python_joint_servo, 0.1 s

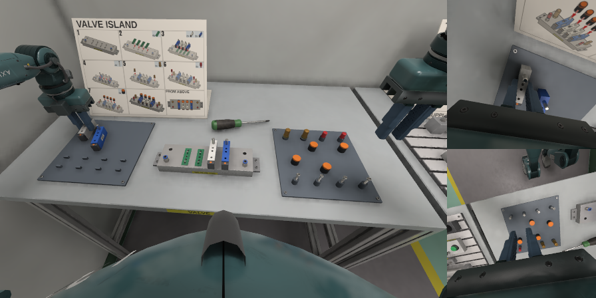R joints 138 68 -121 119 -69 95 -129, 363 -306 191, 0 0 -100, 7 100 0, 20. L joints 93 49 -106 56 -81 80 10, 566 437 25, 0 0 -100, 6 -100 0, 17. Torso joints 358. Base. Head 0 48. Camera 108 0 428, 67 0 -74, 0 -100 0
right.servo_j([2.401, 1.191, -2.104, 2.071, -1.201, 1.658, -2.258])
right.gripper.move(0.020)
left.servo_j([1.623, 0.848, -1.848, 0.977, -1.410, 1.393, 0.175])
left.gripper.move(0.017)
torso.move(0.358)
base.move(0.000, 0.000, 0.000)
head.move(0.000, 0.838)

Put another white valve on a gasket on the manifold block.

right.servo_j([2.402, 1.193, -2.104, 2.072, -1.201, 1.659, -2.259])
left.servo_j([1.652, 0.854, -1.843, 0.991, -1.412, 1.423, 0.183])
left.gripper.move(0.010)
